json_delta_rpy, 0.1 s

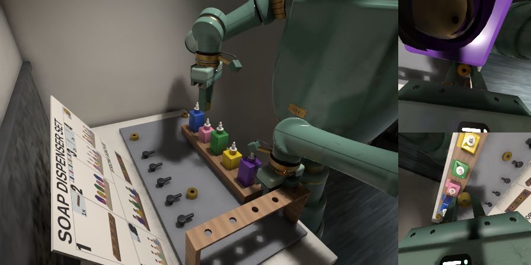R 366 -150 202, 0 0 -100, 81 59 0, 29. L 310 120 28, 0 0 -100, -100 0 0, 29. Base. Camera 687 368 493, -42 -73 -54, -88 48 4

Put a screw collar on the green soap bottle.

{"right": {"position": {"x": -1.8, "y": 2.4, "z": -0.6}, "rotation": {"roll": 0.1, "pitch": 0.1, "yaw": 3.9}, "grip": 0.00}, "left": {"grip": 0.00}}
